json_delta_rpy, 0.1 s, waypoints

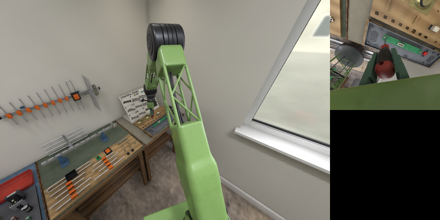R 830 55 169, -1 -1 -100, 94 -34 0, 32. Base. Camera 25 170 760, 79 -23 -56, -28 -96 0

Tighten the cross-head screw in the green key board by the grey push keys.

{"arm": {"position": {"x": -0.4, "y": 0.0, "z": -1.6}, "rotation": {"roll": 0.0, "pitch": 0.0, "yaw": -0.3}, "grip": 0.00}, "base": {"forward": -0.1, "left": 0.0, "turn_left": 0.0}}
